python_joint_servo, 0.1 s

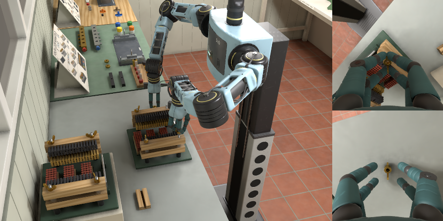R joints 75 70 -121 119 -122 55 164, 317 -292 36, 0 -1 -100, 23 97 -1, 38, tips 19 -27 131, 19 27 131, -19 28 131, -19 -28 131. L joints 89 44 -111 135 74 -74 -43, 301 111 172, 0 -2 -100, 71 70 -1, 0, tips 19 5 131, 19 -9 131, -19 -6 130, -19 8 130. Torso joints 863. Base. Camera 622 1228 1115, -19 -79 -59, -97 24 -1
right.servo_j([1.300, 1.223, -2.118, 2.070, -2.122, 0.953, 2.856])
right.gripper.move(0.038)
right.move_thumb(0.019, -0.027, 0.131)
right.move_index(0.019, 0.027, 0.131)
right.move_middle(-0.019, 0.028, 0.131)
right.move_ring(-0.019, -0.028, 0.131)
left.servo_j([1.552, 0.771, -1.935, 2.348, 1.292, -1.298, -0.745])
left.gripper.move(0.000)
left.move_thumb(0.019, 0.005, 0.131)
left.move_index(0.019, -0.009, 0.131)
left.move_middle(-0.019, -0.006, 0.130)
left.move_ring(-0.019, 0.008, 0.130)
torso.move(0.863)
base.move(0.000, 0.000, 0.000)

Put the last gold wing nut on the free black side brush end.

right.servo_j([1.217, 1.200, -2.065, 2.025, -2.147, 0.931, 2.856])
right.gripper.move(0.026)
right.move_thumb(0.019, -0.024, 0.130)
right.move_index(0.019, 0.022, 0.130)
right.move_middle(-0.019, 0.023, 0.130)
right.move_ring(-0.019, -0.022, 0.130)
left.servo_j([1.528, 0.767, -1.956, 2.333, 1.258, -1.282, -0.745])
left.move_thumb(0.019, -0.016, 0.119)
left.move_index(0.019, 0.024, 0.109)
left.move_middle(-0.019, 0.025, 0.108)
left.move_ring(-0.019, -0.022, 0.109)
torso.move(0.865)
